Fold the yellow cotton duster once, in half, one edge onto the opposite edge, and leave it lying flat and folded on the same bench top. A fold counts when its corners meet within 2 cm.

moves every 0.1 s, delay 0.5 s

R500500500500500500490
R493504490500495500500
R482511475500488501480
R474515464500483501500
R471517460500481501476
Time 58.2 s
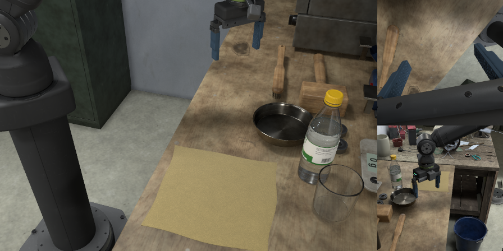C539 R526615460500600500411500453110

R471516460499481500500
R471516461499481500490
R471516461499480500500
R472516462499481501489
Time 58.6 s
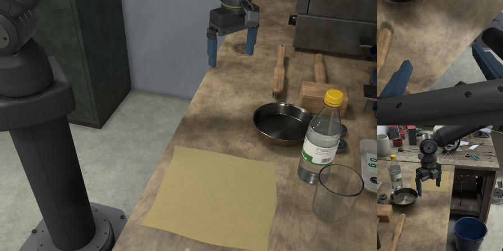C539 R520619451499600500419500441090

R471516460499481501500
R471516460499481501490
R472516461499481500500
R473517462499481500500
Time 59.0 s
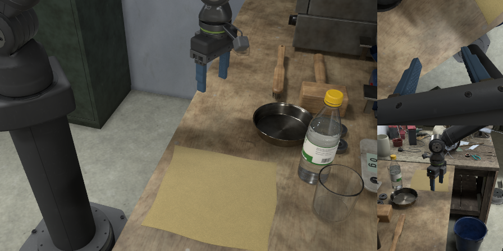C539 R508626435500600499439499421070

R479512471499486500500
R489506486500493501500
hold
hold
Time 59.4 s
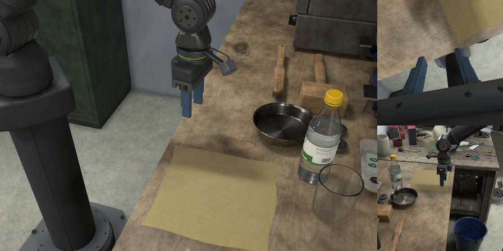C539 R496633418499600498463498407049

R501502500
R500516500
R498531499
R497534499
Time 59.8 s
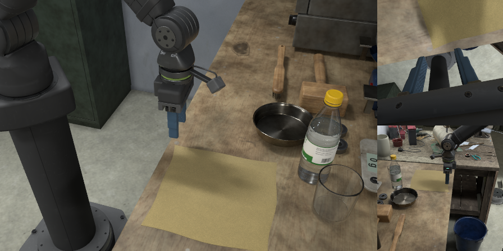C539 R490636410499600498475498403049

R498527500
R500520500
R500514500
R500509500
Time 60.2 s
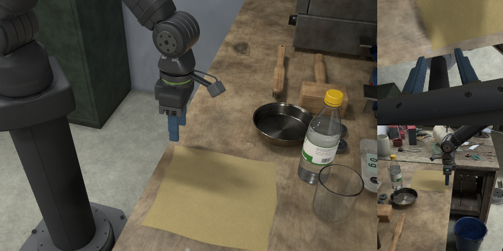C539 R490643410499600498475498403049

R500505500
R500503500
hold
hold
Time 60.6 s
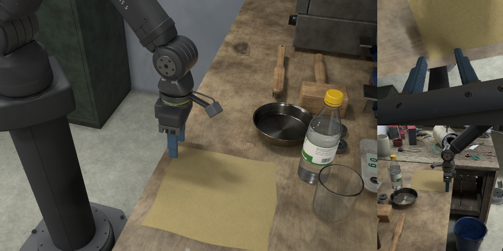C539 R490651410499600498475498403049

R500502500
R500504500
hold
R500504500500500500500
hold
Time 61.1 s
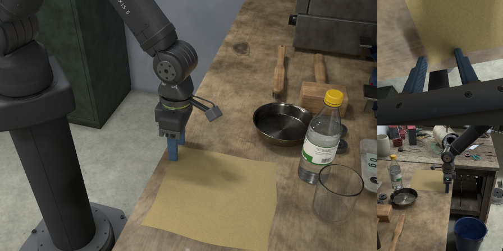C539 R490653410499600498475498403049

hold
R500504498500500500491
R499504495500500500481
R499504493
R498503493500500500472
R498503495
R498503496500500500490
R498503495
R498503495500500500495
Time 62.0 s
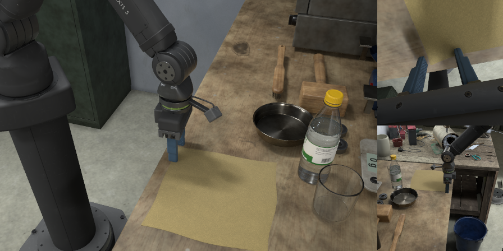C539 R489653409499600498475497403041

R498503494501500501495
R498503495
hold
R499503499
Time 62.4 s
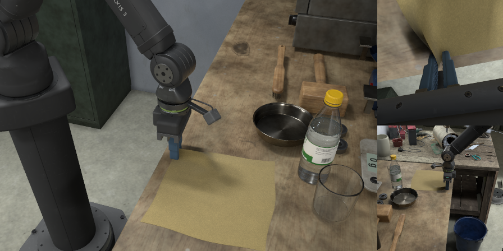C539 R489653407500600497475497403011

hold
R499501499500500500500
R498488496503500499500
R496474491507500498500
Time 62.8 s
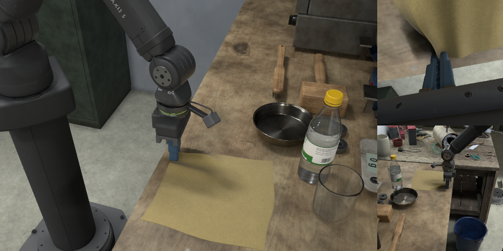C539 R488653405499600498475498403003

R495467486509500498500
R494470483509500498500
R493471476509500498500
R491473470508500498500
R490477465508500498500
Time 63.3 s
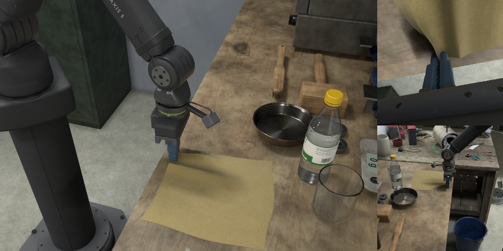C539 R488650404500600501475501403003

R489485464507500498500
R489496464507500498500
R490507467507500498500
R491519468507500499500
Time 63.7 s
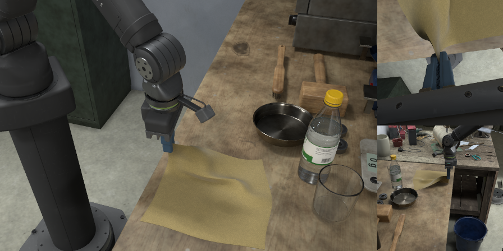C539 R485639397503599512475512404003

R492525471507500499500
R494519481
R497508493
hold
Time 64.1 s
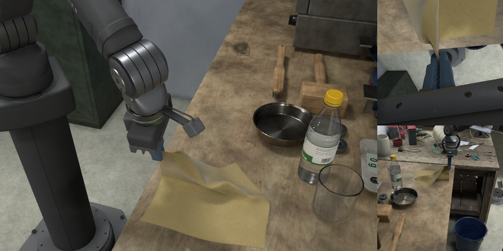C539 R481632382506597523476524406003

hold
hold
hold
hold
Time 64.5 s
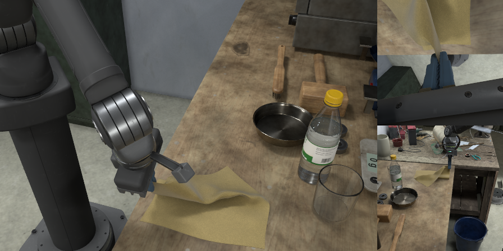C539 R478640370508594532476533409003

R499510501
R498521502
R497527502
R497525501500500499525
R499515500
R499506500500500500500
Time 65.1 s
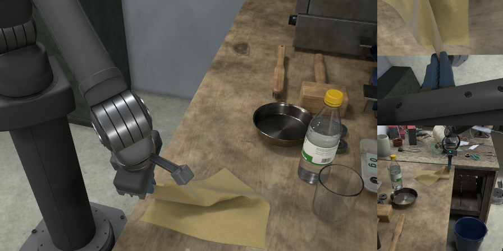C539 R478640370508595531476532408003

R500500500
hold
hold
R499500495
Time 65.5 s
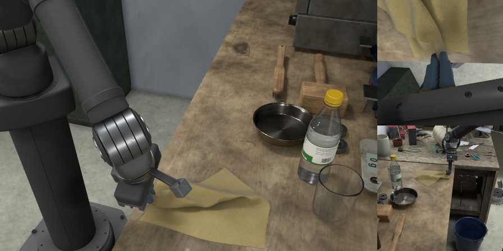C539 R477649371508595532476533408003

R497498490
R496492486498500501500
R497485487496500501506
R499472494493500502500
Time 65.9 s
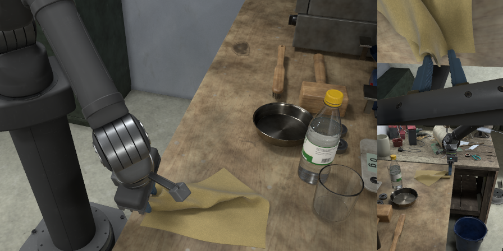C539 R477651371508595532476533408028

R501464501490500503500
R508469508490499502500
R516481512493497502500
R527490518495494502500
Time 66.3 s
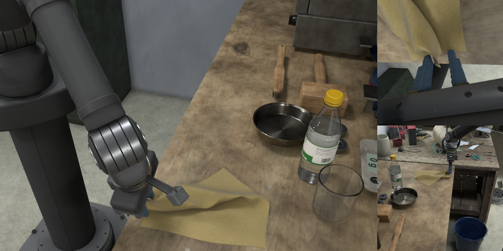C539 R475649367507595530476531408028

R536492523495493501500
R540495525495492500500
R540497525495492500500
R536501523495492501500
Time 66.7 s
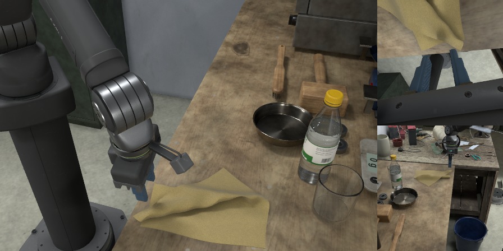C539 R478636369504599517477517404034

R534503523495493501500
R533508522495493500500
R532512521495494499500
R533516522495494500500
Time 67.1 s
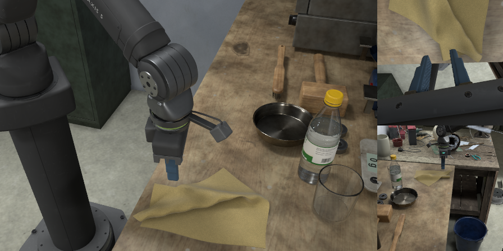C539 R492633377502599511486511401034

R531516520495494500500
R519511513497496500500
R507504505
R501500500500500499500
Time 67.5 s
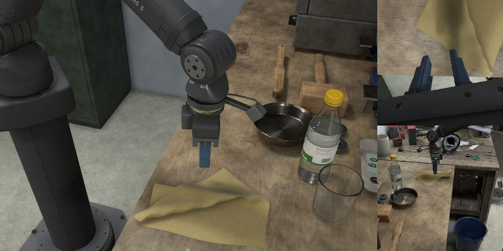C539 R506636387500600503497503400034

hold
hold
R499511500500504500500
R498521500500508500500
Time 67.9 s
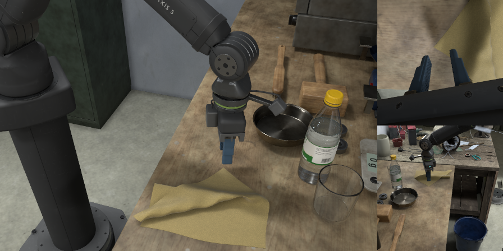C539 R516641393499600497504497400034

R498524501500508500500
R498521501500506500500
R499516501500503500500
R499512500
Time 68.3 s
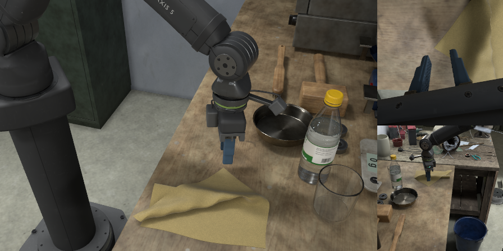C539 R517642394500600497501497400034

R500508500
R500506499500500500492
R500503498
R500503496500500500485
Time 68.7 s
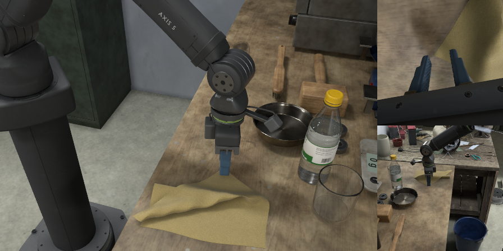C539 R516651394500600497492497400034

R500503495
R499503496501500500491
R499503495
R499504496500500500495
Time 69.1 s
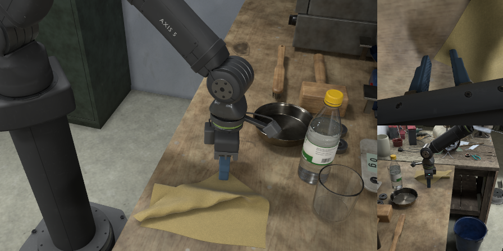C539 R516653393500600497492497400034

R499504495500500500495
R499504495
hold
hold
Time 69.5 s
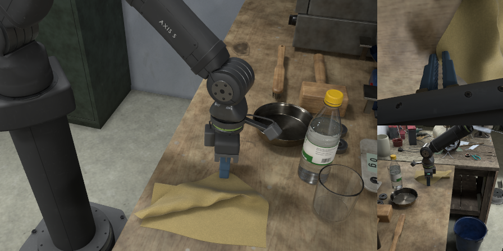C539 R516653392500600498492498400009

R499504499
R499501498500499501500
R500491495500494501500
R501478491501489500500
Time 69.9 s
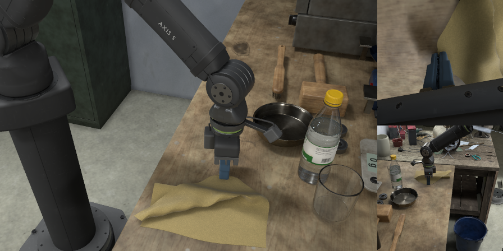C539 R516653390500600498492498400002

R501469488502486500500
R501469487502485500500
R502470485501485500500
R502472485500485500500
R502474484500485500500
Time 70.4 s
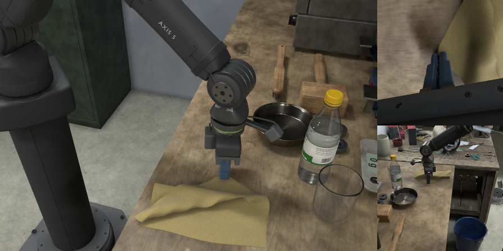C539 R516650389500600498498498400002

R502474483500485500500
R502476482500486500500
R502476481500486500500
R502478479500485500500
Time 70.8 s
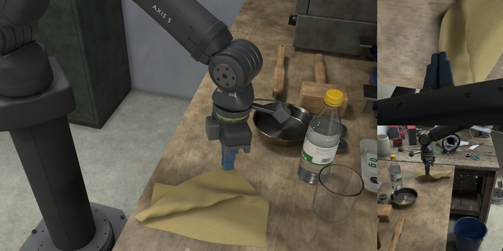C539 R516638383500600500519500402002

R502480479500486500500
R502487486500491500500
hold
hold
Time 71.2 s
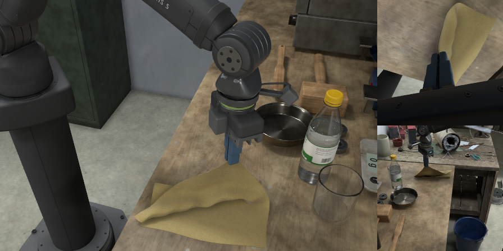C539 R517627376500600500540500408002

hold
hold
hold
hold
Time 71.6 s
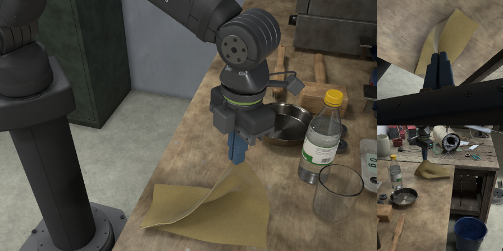C539 R518620369500600500554500416002

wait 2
R509513484503500502500
R517526469506500504500
R518535466507500505500
R514533473507500504500
R512533477507500504500
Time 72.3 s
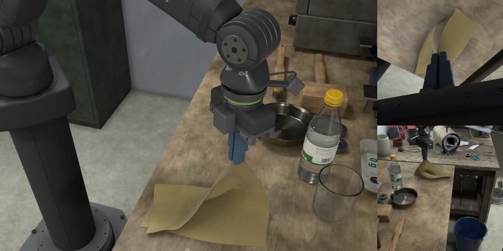C539 R518620369500600500554500416002

R510531480506500504500
R508529486505500503500
R505525490504500502500
R503520494
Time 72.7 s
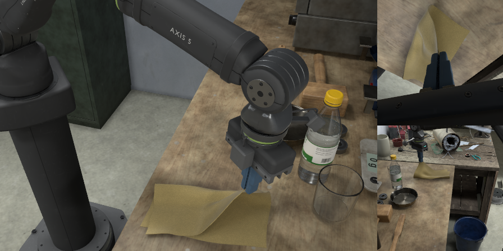C539 R524630358495600508554510416002

R502518496
R502514498
R501512499500500500526
R500507500
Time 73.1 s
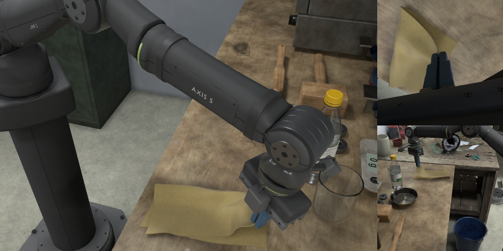C539 R528644351489598517553520418002

hold
hold
hold
hold
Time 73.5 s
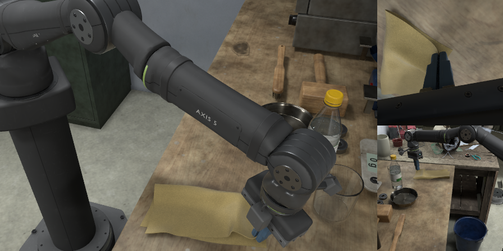C539 R529650349489598518553521418002

hold
hold
R503499495
R506498491
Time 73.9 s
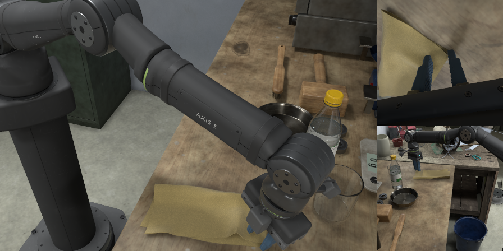C539 R529651349489598518553521418028

R507493489498500499500
R507485490496500498500
R504472494493500496500
R500463500492500495500
R497459505493500495500
R496467509495500497500
R495470514496500498500
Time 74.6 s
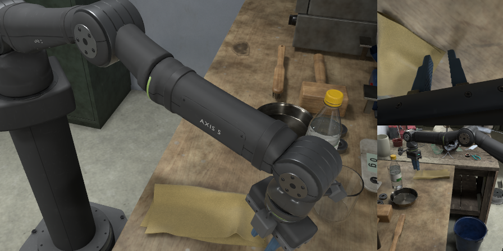C539 R531650346489598517553520417028

R494472518497500498500
R492474522498500499500
R491476526498500499500
R490479531498500499500
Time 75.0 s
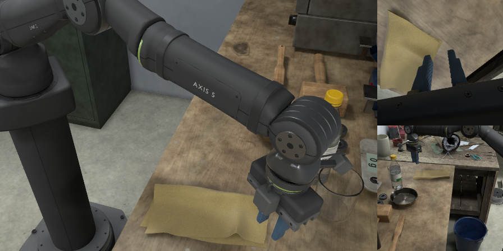C539 R531636346496600507554508416028

R488482536
R488488540
R487492539500500500500
R492496526
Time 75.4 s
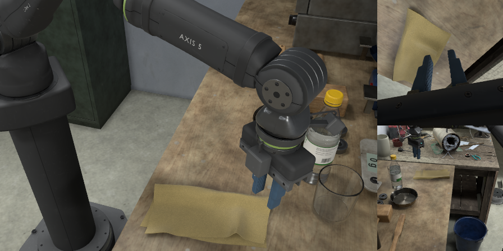C539 R528624353499600502554503416028

R496499510
hold
hold
R485503497500508500492
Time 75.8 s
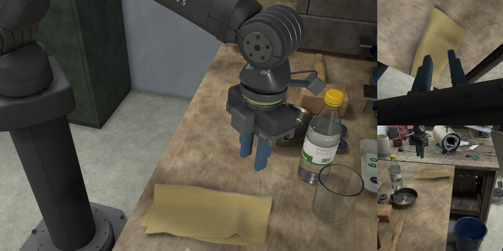C539 R524617367500600500554500416028

R469507495500516500485
R462510494500520500500
R465514496500519500489
R466516498500518500500
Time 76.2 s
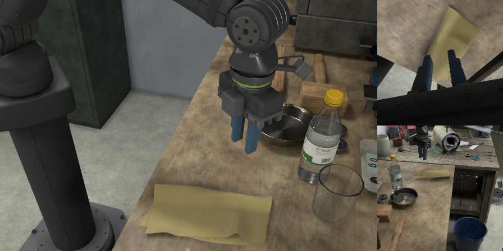C539 R521616374500600500554500416028

R469518500500517500500
R471520501500517500500
R473522503500517500493
R475523505500516501500
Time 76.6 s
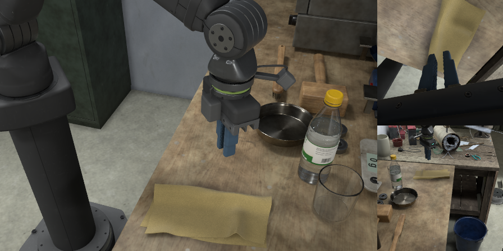C539 R512618373500600500538500407013

R478524506500514501500
R480526508500514500500
R482527509500514500500
R484530511500513500500
